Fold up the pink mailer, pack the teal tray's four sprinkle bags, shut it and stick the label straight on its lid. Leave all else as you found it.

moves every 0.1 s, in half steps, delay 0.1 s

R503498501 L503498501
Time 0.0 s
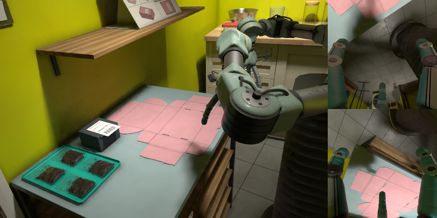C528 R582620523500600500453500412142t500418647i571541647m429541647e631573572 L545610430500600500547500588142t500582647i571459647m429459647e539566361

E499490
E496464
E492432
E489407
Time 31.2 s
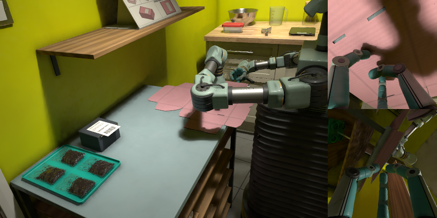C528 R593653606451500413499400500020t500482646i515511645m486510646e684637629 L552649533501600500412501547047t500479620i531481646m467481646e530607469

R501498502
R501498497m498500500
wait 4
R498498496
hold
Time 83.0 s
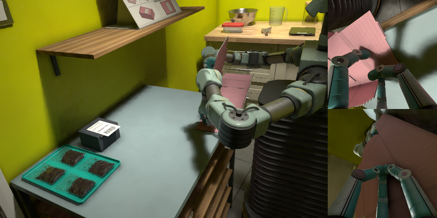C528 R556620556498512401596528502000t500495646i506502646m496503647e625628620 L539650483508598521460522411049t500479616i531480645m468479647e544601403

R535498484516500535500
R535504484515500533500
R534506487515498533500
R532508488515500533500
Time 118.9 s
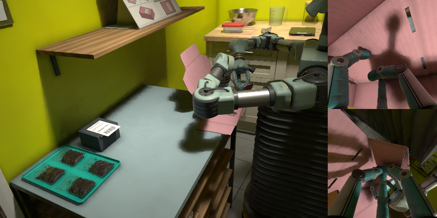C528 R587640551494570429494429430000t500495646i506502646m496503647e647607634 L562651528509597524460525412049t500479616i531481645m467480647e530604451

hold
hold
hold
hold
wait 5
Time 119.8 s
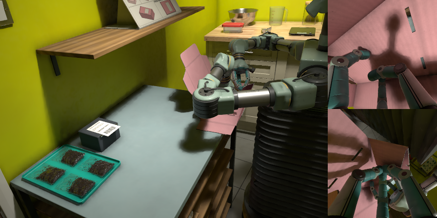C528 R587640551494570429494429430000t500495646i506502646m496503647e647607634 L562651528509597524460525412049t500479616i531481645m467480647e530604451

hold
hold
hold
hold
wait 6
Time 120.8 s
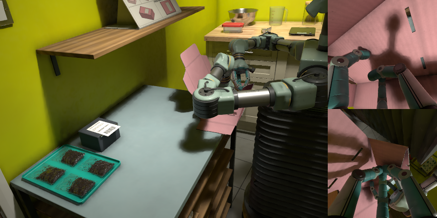C528 R587640551494570429494429430000t500495646i506502646m496503647e647607634 L562651528509597524460525412048t500479616i531481645m467480647e530604451

hold
hold
hold
hold
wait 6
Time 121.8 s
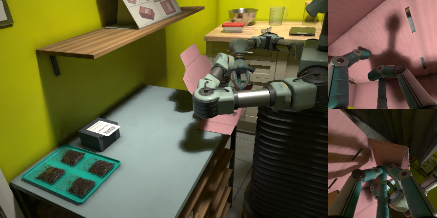C528 R587640551494570429494429430000t500495646i506502646m496503647e647607634 L562651528509597524460525412049t500478616i531481645m467480647e530604451

hold
hold
hold
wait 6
R504496512500506500500
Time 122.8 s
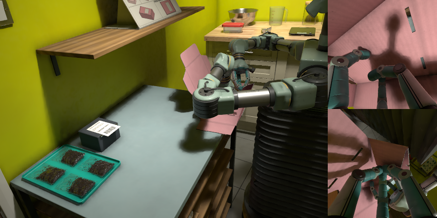C528 R587640551494570429494429430000t500495646i506502646m496503647e647607634 L562651528509597524460525412049t500479616i531481645m467480647e530604451

R506494528500514500500
R509492552500524500500
R511492569498528501500
R513494579496530502500
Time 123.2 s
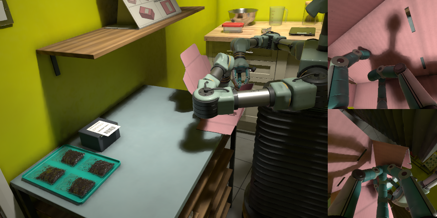C528 R588639558487570430487429431000t500495646i506502646m496503647e656606637 L562651528509597524460525412049t500478616i531481645m467480647e530604451

R513496584495528503500
R514496583494526501500
R516494577494524501500
R514496552496516502500
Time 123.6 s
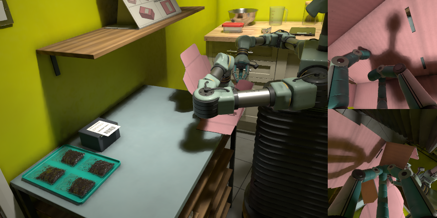C528 R590639571476568431477427436000t500495646i506502646m496503647e669606638 L562651528509597524460525412048t500479616i531481645m467480647e530604451

R508496523498508501500
hold
hold
hold
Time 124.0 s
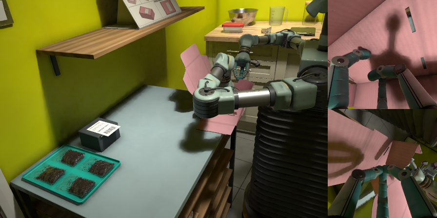C528 R591638578470567432473425439000t500495646i506502646m496503647e676606638 L562651528509597524460525412048t500478616i531481645m467480647e530604451

hold
hold
hold
R498498496
hold
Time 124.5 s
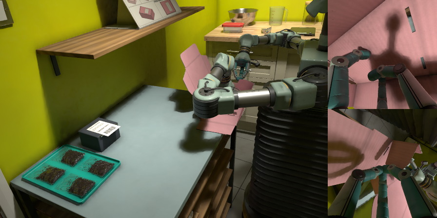C528 R591638577470567432473425439000t500495646i506502646m496503647e675606638 L562651528509597524460525412048t500479616i531481645m467480647e530604451

hold
hold
R508500528495502503500t500529478i464480464m535478462
R516502557486504507500t500516488i477487479m523486477
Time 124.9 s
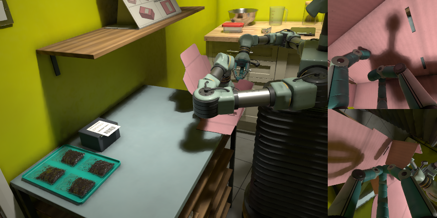C528 R591638578470566431473425440000t500495646i506502646m496503647e676606638 L562651528509597524460525412049t500478616i531481645m467480647e530604451

R522508581480504509500t500487499i505504497m493503496
R523512587476502510500t500470501i527517501m472515500
R520516585474502511500i529518502m469518501
R518520581474502511500t500477501
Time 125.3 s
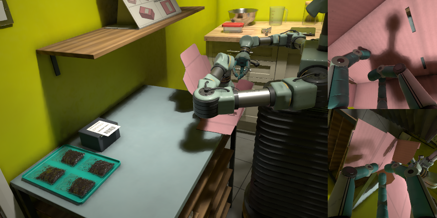C528 R595640593465554423477416451042t500470647i525514647m476514646e686608637 L562651529509597524460525412048t500479616i531481645m467480647e530604451

R520528573474500511500
R523534565473500514500m496502500
R521548552472500515500e496524497
R517558536472500515500
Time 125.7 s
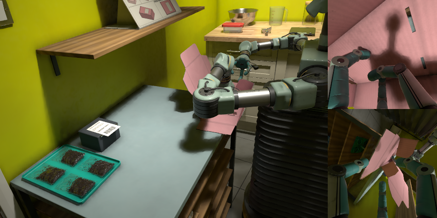C528 R598645605461539416483408465066t500459646i535520647m464521646e688611636 L562651529509597524460525412048t500478616i531481645m467480647e530604451

R508558511476500510500
R500550491483500507500
R493528479491500505500
R491510475496500502500
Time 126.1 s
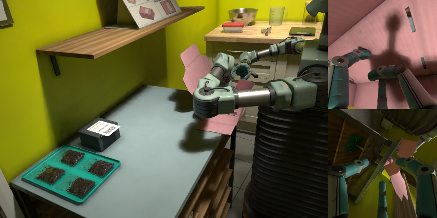C528 R599655606459524412490403479066t500459646i535520647m464520646e686617636 L562651529509597524460525412048t500479616i531481645m467480647e530604451

R494500480
hold
hold
hold
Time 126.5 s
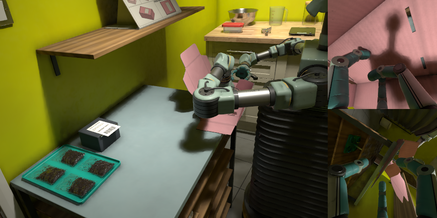C528 R599655604459523412490403479066t500459646i535520647m464520646e686618636 L562651529509597524460525412048t500478616i531481645m467480647e530604451

R490496481
R480494463498500501500
R476494450
R477494449496500502500
R477496449
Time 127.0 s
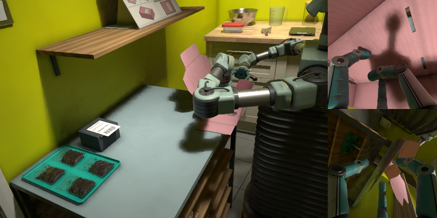C528 R596655599459522412490403480066t500459646i535520647m464520646e685619636 L562651529509597524460525412048t500479616i531481645m467480647e530604451

R477496451498500501500
R479496457498500501500
R486496465
R493496479
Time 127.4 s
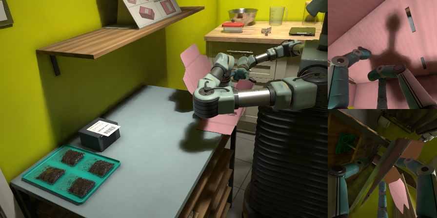C528 R592654590459521411491402481066t500459646i535520647m464520646e682621636 L562651529509597524460525412048t500479616i531481645m467480647e530604451

hold
hold
hold
Rt500504500i496498500m503498500
Rm504498500
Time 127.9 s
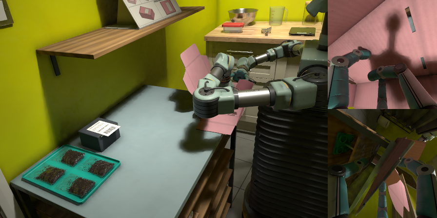C528 R591654588459520411491402482066t500459646i535520647m464520646e682621636 L562651529509597524460525412048t500479616i531481645m467480647e530604451

Rt500505500i496497500m504498500
Rt500505500i496497500m504498500
Rt500505500i496497500m504498500
Rt500504500i495498500m504498500
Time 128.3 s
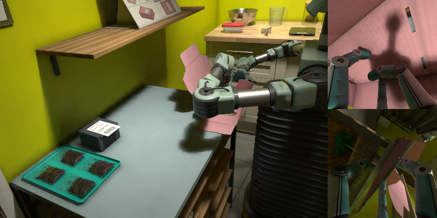C528 R591654588459520411491402482056t500465646i531517647m468518646e682621636 L562651529509597524460525412048t500479616i531481645m467480647e530604451

Rt500504500i495498500m504498500
Rt500504500i495498500m504498500
Rt500504500i496497500m504498500
Rt500504500i496497500m504498500
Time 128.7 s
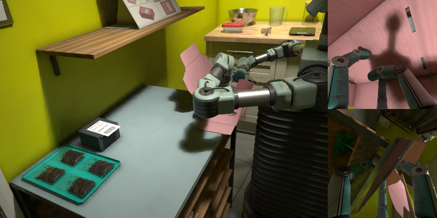C528 R591654588459520411491402482043t500471646i525514647m474515646e682621636 L562651529509597524460525412048t500478616i531481645m467480647e530604451

Rt500504500i496497500m504498500
Rt500504500i495498500m504498500
Rt500504500i495498500m504498500
Rt500504500i495498500m504497500
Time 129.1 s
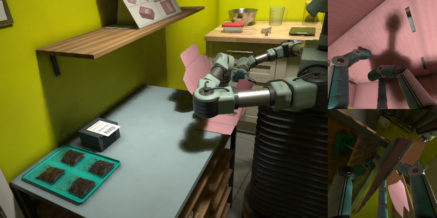C528 R591654588459520411491402482034t500475646i520512647m478513646e682621636 L562651529509597524460525412048t500479616i531481645m467480647e530604451

Rt500504500i495497500m504497500
Rt500504500i495497499m504497500
Rt500504500i495496499m504498500
Rt500504500i495497500m504498500
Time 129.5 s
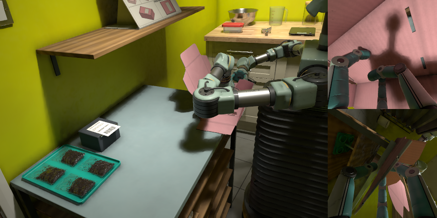C528 R591654588459520411491402482023t500480646i515509647m482510646e682621636 L562651529509597524460525412048t500478616i531481645m467480647e530604451

Rt500504500i496497500m504498500
Rt500504500i496497500m504498500
Rt500504500i495497499m504497500
Rt500504500i495496499m504497500
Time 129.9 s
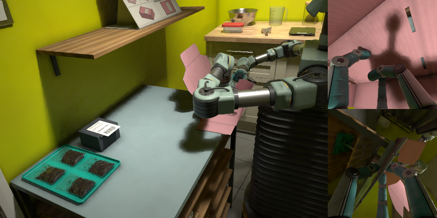C528 R591654588459520411491402482013t500485646i511507647m487508647e682621636 L562651529509597524460525412048t500479616i531481645m467480647e530604451

Rt500504500i495497499m504497500
Rt500499500i495496499m505497500
Rt500499500m505497500
Rm506497499
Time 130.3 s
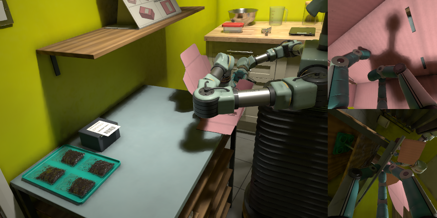C528 R591654588459520411491402482005t500487647i507505647m491505647e682621636 L562651529509597524460525412048t500478616i531481645m467480647e530604451

Rt500507498i494495496m507496496
Rt500515492i484490488m516491488
Rt500522488i475485480m524486480
Rt500522487i474484478m524485479
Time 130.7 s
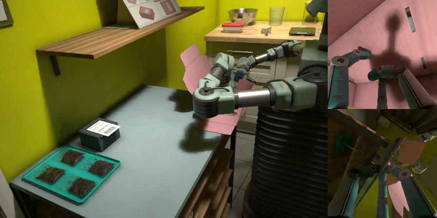C528 R591654588459520411491402482002t500488647i506504647m494504647e682621636 L562651529509597524460525412048t500479616i531481645m467480647e530604451

hold
Rm524485480
R500500500
R499500498507500496500
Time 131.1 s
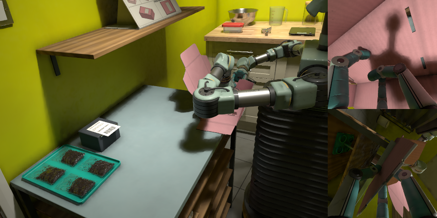C528 R591654588459520411491402482000t500490646i505504647m495504646e682621635 L562651529509597524460525412048t500478616i531481645m467480647e530604451

R499496498519500492500
R499494498526500489500
R502492499527500488500
R502492499527500488500
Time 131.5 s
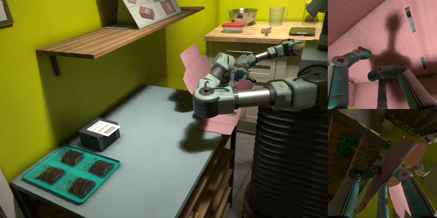C528 R591654588460529413488404474000t500490646i505504647m495504646e682618636 L562651529509597524460525412048t500479616i531481645m467480647e530604451

R501492497529500487500
R501492497529500487500
R501492497529500487500
R501492497529500487500
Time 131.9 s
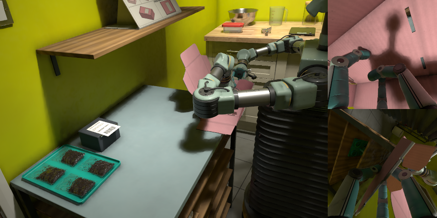C528 R591653587463548420480412456000t500490646i505504647m495504646e682613637 L562651528509597524460525412049t500478616i531481645m467480647e530604451

R501492497529500487500
R499492498528500485500
R499492498528500485500
R499494498528500485500
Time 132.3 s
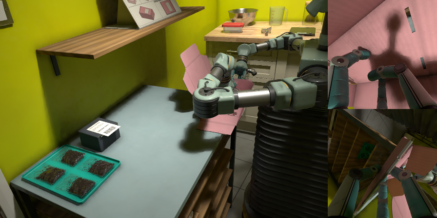C528 R591652587467562429474421444000t500490646i505505647m495505646e680610638 L562651528509597524460525412049t500478616i531480645m467479647e530604451

R499494498527500488500
R501494497527500488500
R501494497527500488500e470472502
R500494496533500485500
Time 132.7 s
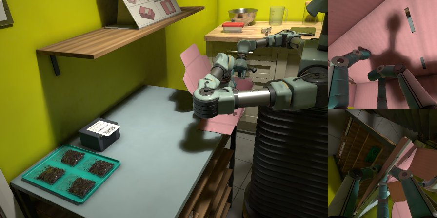C528 R590651587472575440469433432000t500490646i505505647m495505646e675606638 L562651528509597524460525412049t500479616i531480645m467479647e530604451

R499492494538500482500
R498492492542500480500
R498492492542500480500
R498494496531500486500
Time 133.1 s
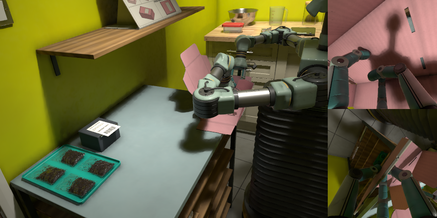C528 R590650586481589459463455419000t500490646i505505647m495505646e664598638 L562651528509597524459525412049t500478616i531480645m467479647e530604451

R499498498518500491500
R501500502
hold
hold
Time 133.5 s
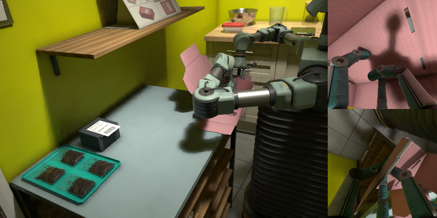C528 R590650585485594469461465415000t500490646i505505647m495505646e660596637 L562651528509597524459526412049t500479616i531480645m467479647e530604451

R499498494514500493500
R498494488529500487500
R496492484538500482500
R497494486540500481500
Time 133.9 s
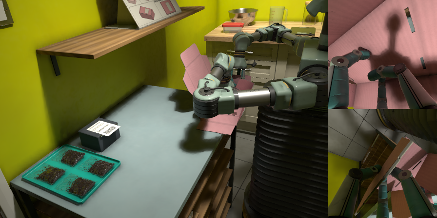C528 R589650585489596475459473413000t500490646i505504646m495504646e656594637 L562651529509597524460525412049t500478616i531480645m467479647e530604451

R495496487538500482500
R496498488538500482500e414448462
R496498488538500482500
R496496488538500482500
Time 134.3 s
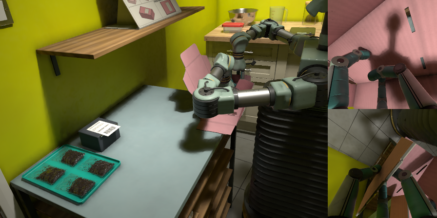C528 R589649584499600499458499409000t500490646i505504646m495504646e641586632 L562651529509597524459525412049t500479616i531481645m467479647e530604451

R496496488538500482500
R496498488538500482500
R496500488538500482500
R496502488535500484500
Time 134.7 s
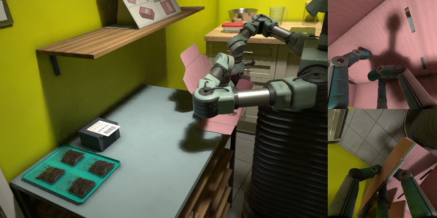C528 R588649583512596525459528413000t500490646i505504646m495504646e623576620 L562651529509597524459525412049t500478616i531480645m467479647e530604451

R497500490524500490500
hold
hold
hold
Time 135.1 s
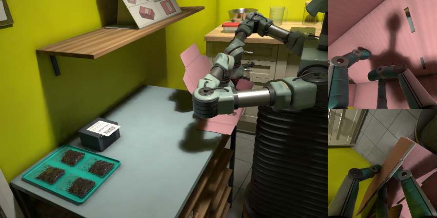C528 R588649582517591538461541418000t500489646i505503646m495503646e617573614 L562651528509597524459526412049t500479616i531480645m467479647e530604451

hold
hold
hold
hold
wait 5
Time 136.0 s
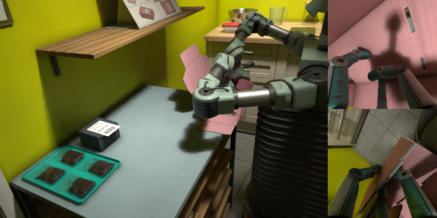C528 R588649582517591538461542418000t500490646i505503646m495503646e616573614 L562651528509597524460525412049t500479616i531480645m467479647e530604451

hold
hold
hold
hold
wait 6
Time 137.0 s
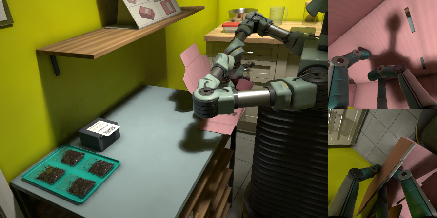C528 R588649582517591538461542418000t500490646i505503646m495503646e616573614 L562651528509597524460525412049t500479616i531480645m467479647e530604451

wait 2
R499486498
R498470496
R496458493
R496456488498500501500
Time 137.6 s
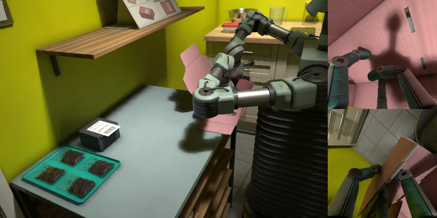C528 R588645582517591538461541418000t500490646i505503646m495503646e617570614 L562651528509597524460525412049t500478616i531480645m467479647e530604451

R494458485
R492460481497500499500
R491462478
R489462474498500501500
